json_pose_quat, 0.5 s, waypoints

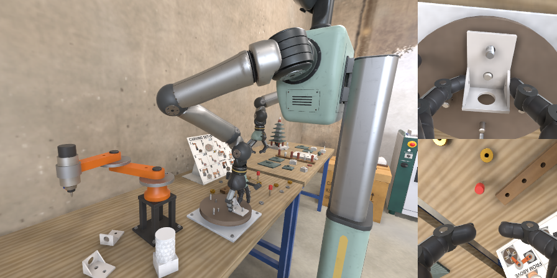R 393 -325 181, 0 0 -100, 63 78 0, 22, tips 0 -21 129, 23 101 130, 0 19 131, -23 102 129. L 259 138 72, 7 -2 -100, -1 100 -2, 41, tips 0 30 144, 23 -78 145, 0 -28 146, -23 -86 142. Base. Camera -128 801 496, 62 -76 -19, -77 -64 4
{"right": {"position": [0.393, -0.325, 0.181], "rotation": [0.002, -0.332, -0.943, 0.000], "gripper": 0.022, "thumb": [0.000, -0.021, 0.129], "index": [0.023, 0.101, 0.130], "middle": [0.000, 0.019, 0.131], "ring": [-0.023, 0.102, 0.129]}, "left": {"position": [0.259, 0.138, 0.072], "rotation": [0.034, -0.006, 0.999, -0.009], "gripper": 0.041, "thumb": [0.000, 0.030, 0.144], "index": [0.023, -0.078, 0.145], "middle": [0.000, -0.028, 0.146], "ring": [-0.023, -0.086, 0.142]}, "base": [0.000, 0.000, 0.000]}

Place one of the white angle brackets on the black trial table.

{"right": {"gripper": 0.023, "index": [0.023, 0.103, 0.129], "middle": [0.000, 0.020, 0.131]}, "left": {"position": [0.259, 0.138, 0.069], "gripper": 0.027, "thumb": [0.000, 0.004, 0.135], "middle": [0.000, 0.009, 0.130]}}
